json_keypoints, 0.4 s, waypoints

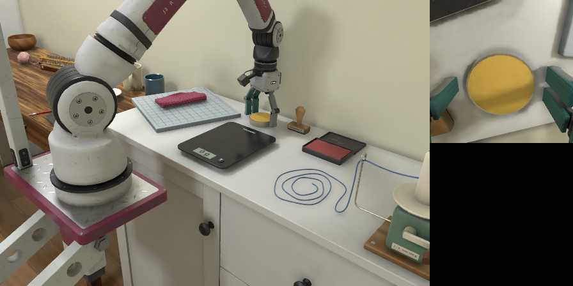R 862 -40 17, 0 0 -100, 31 95 0, 98. Camera -35 -693 494, 65 61 -46, 69 -73 0
{"arm": {"points": [862.2, -40.4, 137.2, 843.9, -96.2, 17.0, 880.1, 16.6, 17.4]}}

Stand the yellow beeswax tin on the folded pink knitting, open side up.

{"arm": {"points": [861.6, -41.2, 136.9, 849.4, -78.8, 16.7, 874.0, -2.2, 17.2]}}
